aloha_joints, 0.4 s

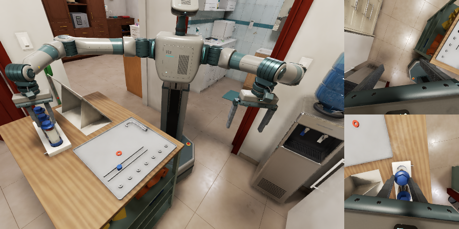R joints 96 68 -100 78 -87 85 152, 603 -597 180, 0 0 -100, 62 -78 0, 50. L joints 94 55 -78 103 -85 104 -131, 586 345 298, 0 0 -100, 0 -100 0, 128. Torso joints 755. Base. Camera 1142 53 727, -80 -4 -60, -11 99 8
[1.634, 0.953, -1.362, 1.791, -1.477, 1.814, -2.287, 1.00, 1.675, 1.183, -1.752, 1.366, -1.515, 1.490, 2.647, 0.39, 0.755, 0.000, 0.000, 0.000]

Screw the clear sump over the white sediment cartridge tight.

[1.634, 0.953, -1.362, 1.791, -1.477, 1.814, -2.288, 1.00, 1.674, 1.178, -1.741, 1.357, -1.514, 1.502, 2.401, 0.39, 0.755, 0.000, 0.000, 0.000]
